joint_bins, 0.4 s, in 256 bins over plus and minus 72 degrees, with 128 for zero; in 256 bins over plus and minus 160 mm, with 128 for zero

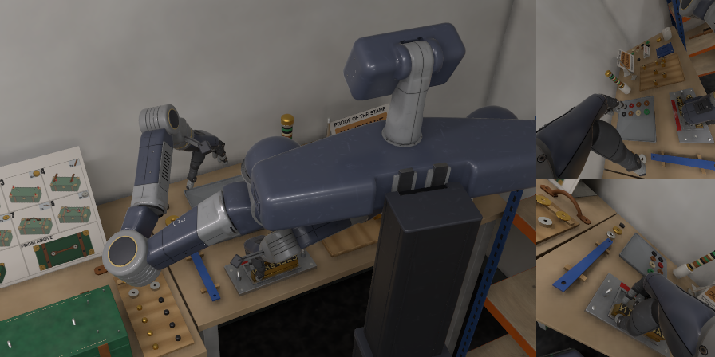R joints -32 42 -81 71 4 -83 96, 295 208 844, 1 1 -100, 98 21 1, 11, tips 15 29 125, 15 65 126, 7 43 71, -10 41 63, -22 40 57. L joints 85 69 -71 107 95 -82 -33, 403 301 1106, 0 0 -100, -63 78 0, 96, tips 15 12 123, 21 -106 124, 4 -106 125, -13 -107 122, -28 -104 102. Torso joints 685. Base. Camera -804 438 2147, 73 -17 -66, -23 -97 0

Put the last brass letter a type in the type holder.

141 130 125 143 131 119 120 27 128 128 128 128 128 128 128 128 130 128 128 129 128 128 129 128 128 128 128 128 128 128 255 128 128 128 128 128 128 128 128 128 128 128 128 128 128 128 128 128 128 128
